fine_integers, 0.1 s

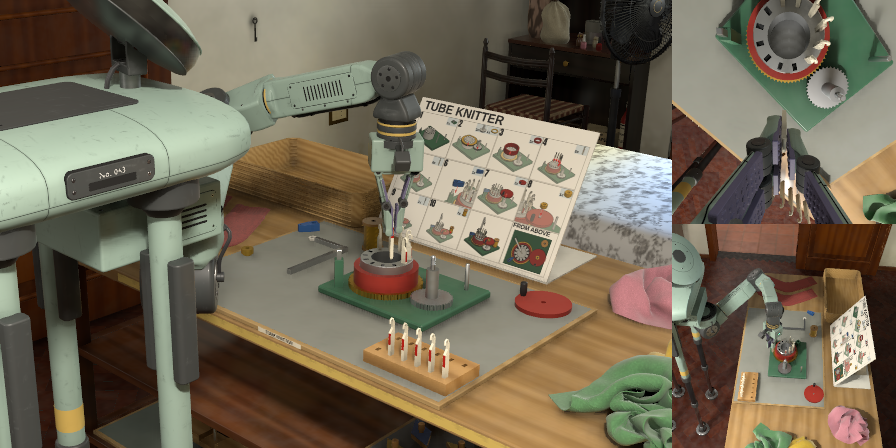R 580 -116 184, -1 0 -100, 74 -67 -1, 4. Base. Camera -648 -1124 763, 69 64 -34, 68 -73 1
57977,-11599,18449,-28725,-12679,165,391,0,0,0

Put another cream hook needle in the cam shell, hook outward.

61809,-9118,16649,-27467,-15267,-26,0,-13,13,0
